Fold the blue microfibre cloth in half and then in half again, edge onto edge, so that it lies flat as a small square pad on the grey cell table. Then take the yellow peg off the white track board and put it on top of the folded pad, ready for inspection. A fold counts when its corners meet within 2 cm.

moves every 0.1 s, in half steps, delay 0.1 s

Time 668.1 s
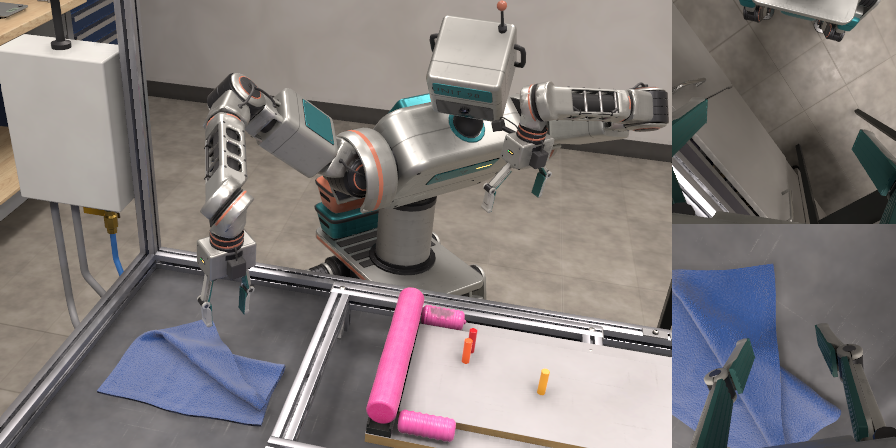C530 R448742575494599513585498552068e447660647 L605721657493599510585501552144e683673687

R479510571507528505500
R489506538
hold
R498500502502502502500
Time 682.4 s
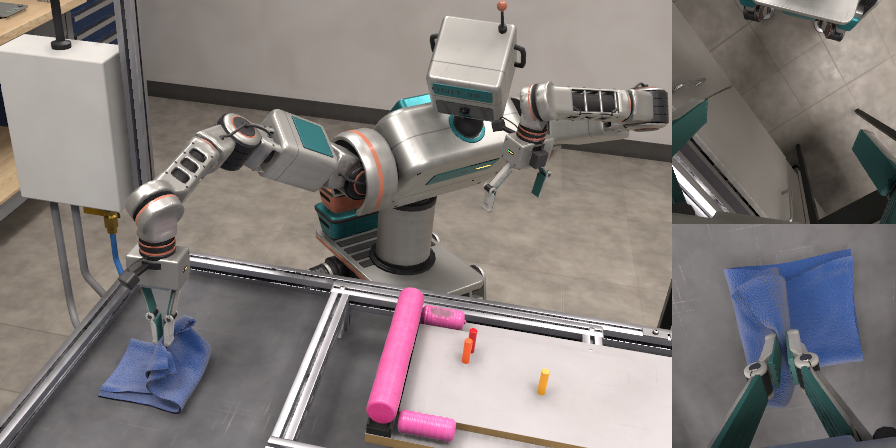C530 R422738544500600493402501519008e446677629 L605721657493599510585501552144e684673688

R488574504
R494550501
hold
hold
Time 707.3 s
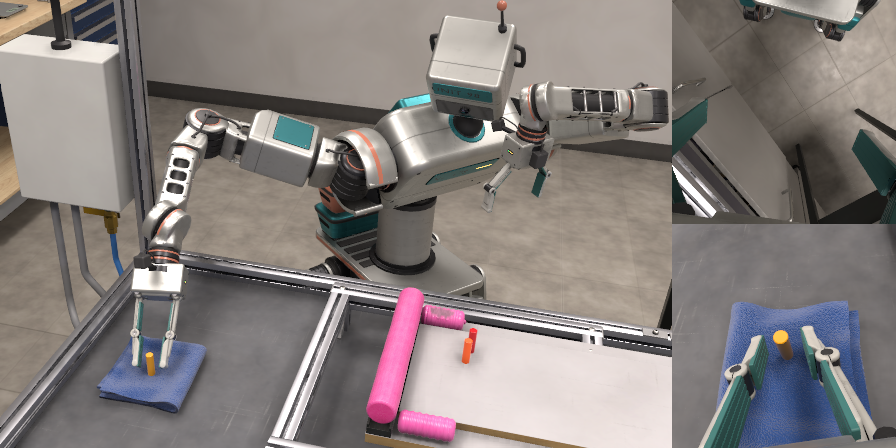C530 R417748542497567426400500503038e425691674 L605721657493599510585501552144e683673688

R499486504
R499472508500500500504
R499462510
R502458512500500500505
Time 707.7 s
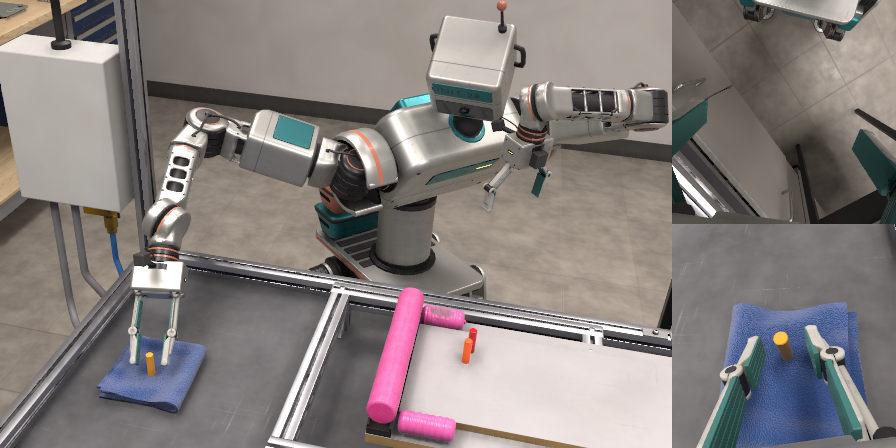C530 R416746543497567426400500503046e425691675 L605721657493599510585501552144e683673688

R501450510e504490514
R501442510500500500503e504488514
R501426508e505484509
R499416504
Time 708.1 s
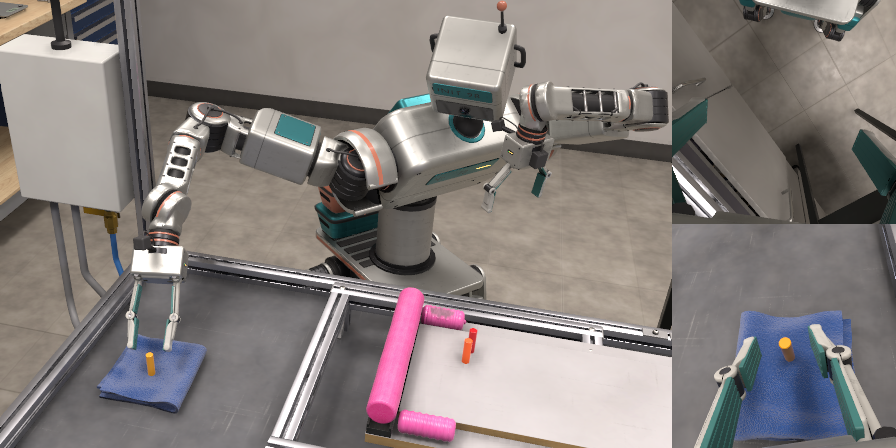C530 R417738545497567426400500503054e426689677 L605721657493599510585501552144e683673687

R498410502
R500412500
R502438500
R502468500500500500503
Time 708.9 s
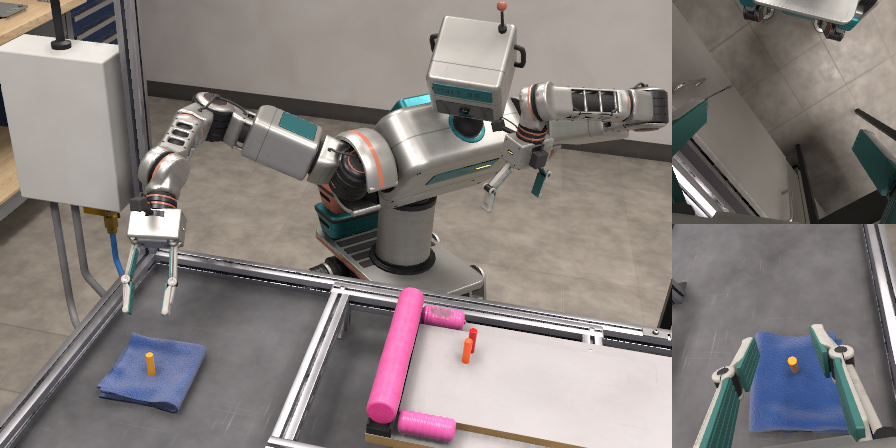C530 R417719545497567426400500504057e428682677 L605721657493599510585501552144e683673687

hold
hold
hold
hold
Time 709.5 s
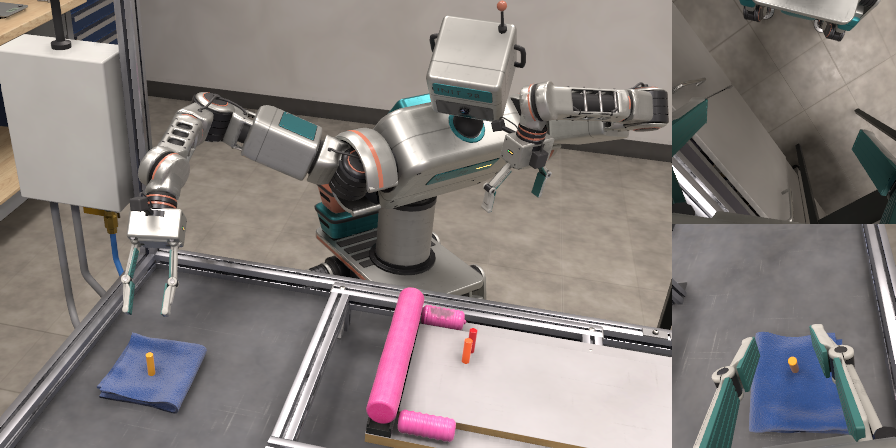C530 R417719545497567426400500504057e428683677 L605721657493599510585501552144e683673688

done
